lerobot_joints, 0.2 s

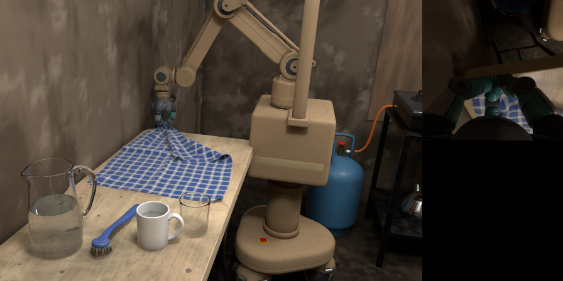R joints -10 52 152 0 90 -130, 567 98 31, -1 0 -100, -77 64 0, 2, tips 0 -12 114, 10 6 114, -9 5 113. Torso joints 64. Camera -14 1713 592, 20 -91 -35, -97 -23 4
{"j1.pos": -10.4, "j2.pos": 52.0, "j3.pos": 151.6, "j4.pos": -0.2, "j5.pos": 90.3, "j6.pos": -129.6, "grip.pos": 2, "thumb_x.pos": 0.0, "thumb_y.pos": -12.4, "thumb_z.pos": 114.5, "index_x.pos": 10.3, "index_y.pos": 5.9, "index_z.pos": 113.6, "middle_x.pos": -9.2, "middle_y.pos": 5.3, "middle_z.pos": 113.0, "t1.pos": 64.4}

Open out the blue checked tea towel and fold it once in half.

{"j1.pos": -10.5, "j2.pos": 52.0, "j3.pos": 151.7, "j4.pos": -0.3, "j5.pos": 90.3, "j6.pos": -129.6, "grip.pos": 0, "thumb_x.pos": 0.0, "thumb_y.pos": -6.4, "thumb_z.pos": 110.0, "index_x.pos": 0.8, "index_y.pos": 0.4, "index_z.pos": 105.1, "middle_x.pos": -0.8, "middle_y.pos": 0.9, "middle_z.pos": 105.1, "t1.pos": 64.5}
